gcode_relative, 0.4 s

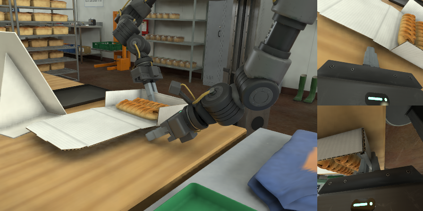R 322 78 28, -15 49 -86, -86 -49 -13, 9. L 415 358 18, 59 -60 -54, -71 -70 0, 0. Base. Camera 611 986 305, -31 -90 -30, -95 31 3

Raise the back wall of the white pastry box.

T1 G91 G1 X-3.3 Y-2.3 Z0.1 A3.6 B-5.9 C-0.3 S0.0
T2 G91 G1 X12.4 Y-22.8 Z0.3
